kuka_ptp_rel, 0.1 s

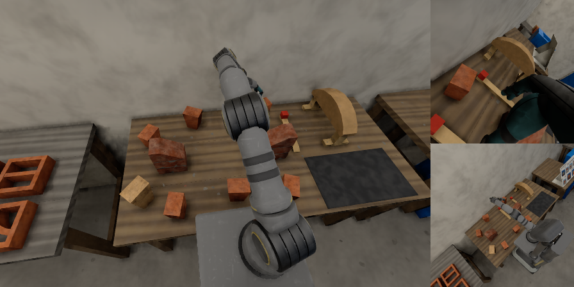R joints -16 49 -22 61 -22 71 103, 605 -70 232, 10 0 -100, -5 -100 -1, 81, tips 13 -8 104, 17 86 105, 3 88 105. Torso joints 571. Base. Head -8 55. Camera 12 149 773, 57 -8 -82, -14 -99 0

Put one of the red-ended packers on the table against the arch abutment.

PTP_REL {A1 -0.17, A2 1.11, A3 0.00, A4 0.82, A5 0.03, A6 -1.55, A7 1.06}
GRIP(71.9)
SET_thumb({thumb_x 0.0, thumb_y 6.0, thumb_z 0.0})
SET_index({index_x 0.0, index_y -6.0, index_z 0.0})
SET_middle({middle_x 0.0, middle_y -6.0, middle_z 0.0})
